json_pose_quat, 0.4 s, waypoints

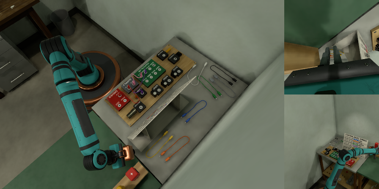R 887 -21 30, 14 62 -77, -93 35 11, 12. Camera 1059 23 1019, -39 18 -90, 55 84 -7
{"arm": {"position": [0.887, -0.021, 0.030], "rotation": [0.247, -0.522, 0.782, 0.234], "gripper": 0.012}}

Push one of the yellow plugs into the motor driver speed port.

{"arm": {"position": [0.891, -0.011, 0.026], "rotation": [0.250, -0.517, 0.784, 0.236]}}
